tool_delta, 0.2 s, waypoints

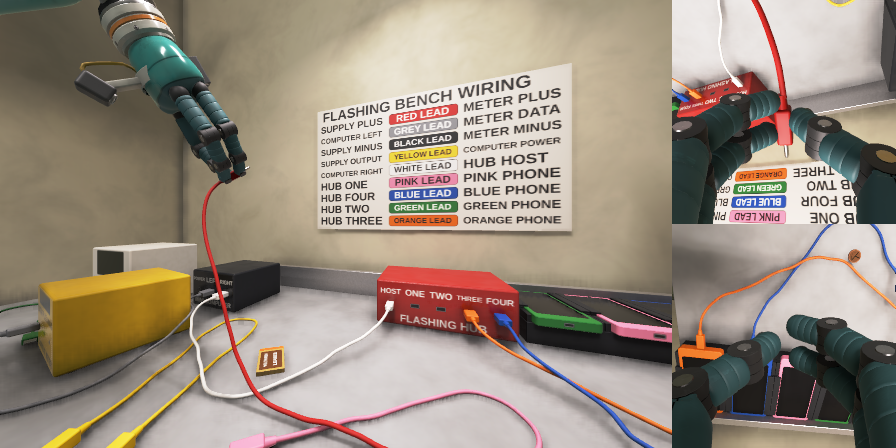R 420 -48 150, 0 100 1, -98 0 18, 4, tips 0 -11 146, 12 10 147, -12 10 147. L -151 -75 308, 40 84 37, -68 0 73, 5, tips 0 11 146, 12 -11 147, -12 -10 147. Base. Head 0 0. Camera 185, 0 0 100, 100 0 0

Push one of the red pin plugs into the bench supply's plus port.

R500500500500500500501t500500500i500500500m500500500 L490525495497497496495t500490496i500508497m500508497 B500500500
